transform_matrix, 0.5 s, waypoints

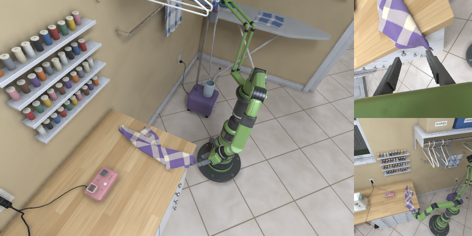R 435 267 789, 58 -27 -77, -71 -62 -32, 60. Camera 816 718 1866, -26 -56 -78, -94 35 6
matrix: 0.389 -0.713 0.583 0.435 -0.735 -0.622 -0.270 0.267 0.556 -0.323 -0.766 0.789; gripper: 0.060

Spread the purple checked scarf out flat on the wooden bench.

matrix: 0.444 -0.682 0.581 0.526 -0.723 -0.656 -0.217 0.169 0.529 -0.324 -0.784 0.876
